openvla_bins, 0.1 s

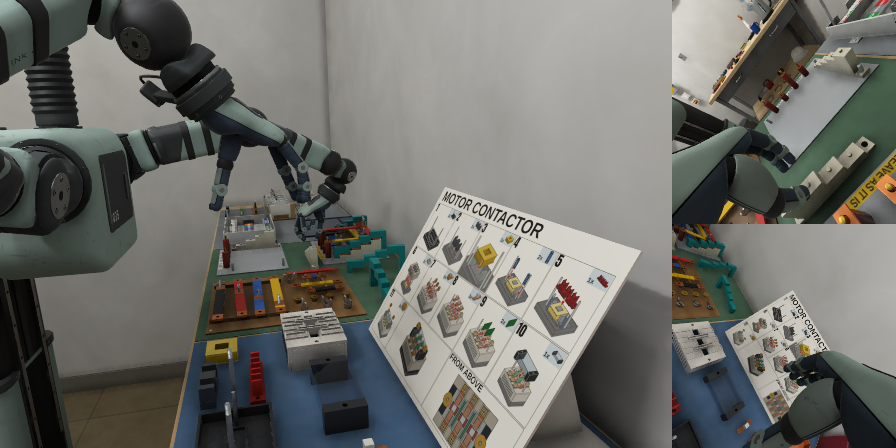R -92 -31 535, 3 97 23, 89 -14 44, 81, tips 13 -10 103, 18 89 104, 3 90 105, -11 90 102. L -71 32 1259, 3 97 25, 98 -8 19, 26, tips 13 -20 104, 20 -58 105, 5 -59 105, -8 -34 55. Base. Camera 394, -4 -97 -23

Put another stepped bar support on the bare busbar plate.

128 128 128 128 128 128 255 128 128 128 128 128 128 128 128 128 128 128 128 128 128 128 128 128 128 83 128 128 128 128 128 128 128 128 128 128 128 128 128 128 128
